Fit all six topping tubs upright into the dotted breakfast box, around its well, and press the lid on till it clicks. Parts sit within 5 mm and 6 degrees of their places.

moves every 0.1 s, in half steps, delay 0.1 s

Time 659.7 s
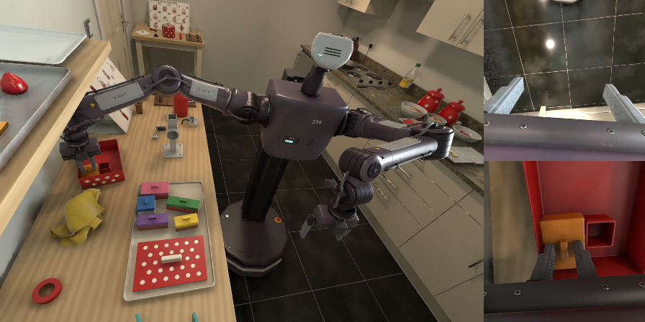C541 R383672405500600501587500549026e452585436 L589651344500600500600500502110e652574383

hold
hold
hold
R504494502
R504492502
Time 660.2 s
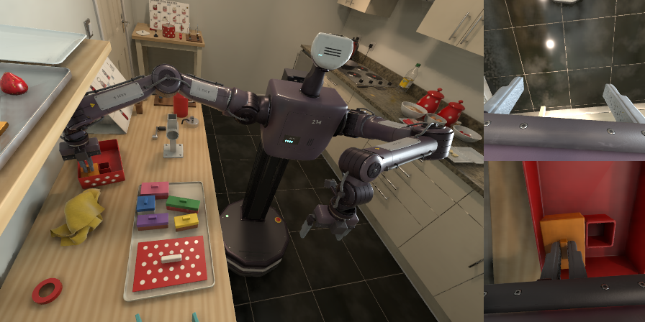C541 R383672405500600501587500549009e452585436 L589651344500600500600500502110e652574383

R504492500498502501500
R506494499498504501500
R507498500500504500500
R507500500500504500500
R506502501
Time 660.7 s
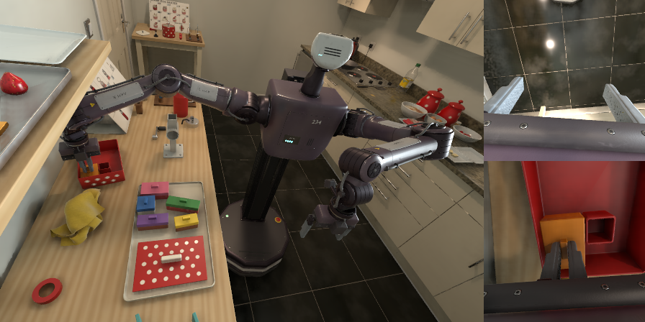C541 R383672404500600500589500546009e452585436 L589651344500600500600500502110e652574383

R505502504
hold
hold
R505500504500500500514
R505500504500500500508
hold
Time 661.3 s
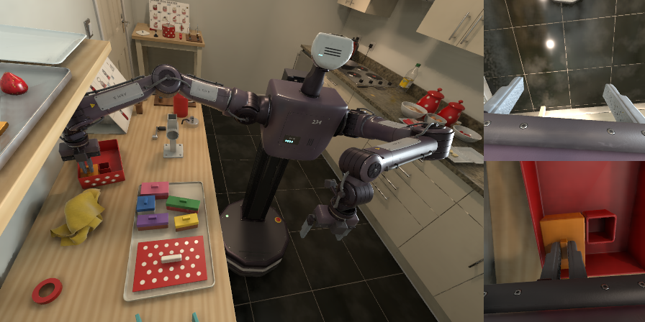C541 R383672404500600500589500546009e452585436 L590651344500600500600500502110e652574383

hold
R504486502
R505466504
R511448503500500500509
R523436495500502500500
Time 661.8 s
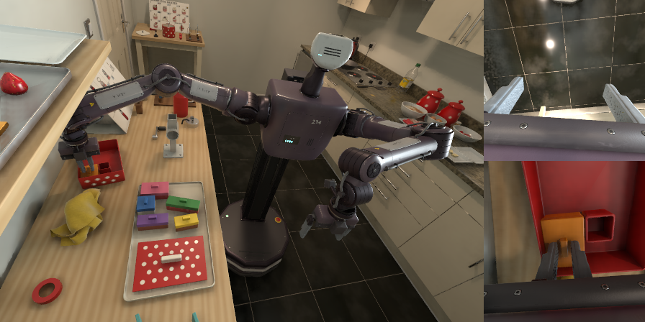C541 R383670404500600500589500546017e453584436 L589651344500600500600500502110e652574383

R546442483500504500500
R575460473500508500500e514454538
R589478466500508500500e516454542
R594488465500508500500e513466532
R593496464499508498500e508482524
